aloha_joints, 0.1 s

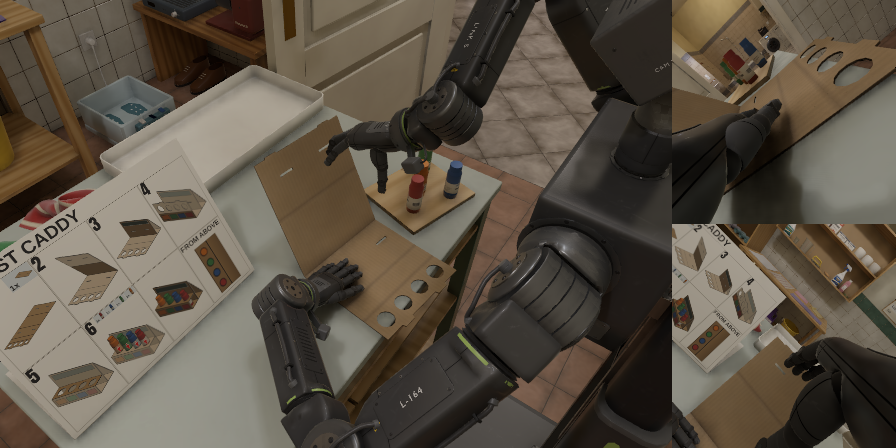R joints 138 3 -111 120 75 -66 114, 416 87 270, 20 3 -98, 97 14 21, 81, tips 14 -10 103, 18 89 104, 3 90 105, -10 90 102, -24 88 86. L joints 24 51 -44 102 97 -62 -66, 407 152 -26, -3 -21 -98, -2 98 -21, 25, tips 46 -87 62, 21 -119 83, 4 -129 85, -17 -127 75, -34 -103 72. Torso joints 705. Base. Camera 49 641 838, 41 -56 -72, -80 -60 1
[0.424, 0.886, -0.762, 1.783, 1.696, -1.076, -1.144, 0.30, 0.046, -0.087, 0.062, 0.021, -0.119, 0.083, 0.004, -0.129, 0.085, -0.017, -0.127, 0.075, -0.034, -0.103, 0.072, 2.404, 0.058, -1.944, 2.089, 1.307, -1.159, 1.997, 1.00, 0.014, -0.010, 0.103, 0.018, 0.089, 0.104, 0.003, 0.090, 0.105, -0.010, 0.090, 0.102, -0.024, 0.088, 0.086, 0.705, 0.000, 0.000, 0.000]

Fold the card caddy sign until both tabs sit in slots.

[0.433, 0.883, -0.779, 1.781, 1.664, -1.083, -1.125, 0.12, 0.046, -0.087, 0.062, 0.023, -0.113, 0.089, 0.003, -0.117, 0.097, -0.017, -0.127, 0.074, -0.033, -0.104, 0.071, 2.370, 0.096, -1.981, 2.051, 1.275, -1.118, 2.003, 0.99, 0.013, -0.010, 0.103, 0.018, 0.089, 0.104, 0.004, 0.090, 0.105, -0.010, 0.090, 0.102, -0.024, 0.089, 0.085, 0.705, 0.000, 0.000, 0.000]
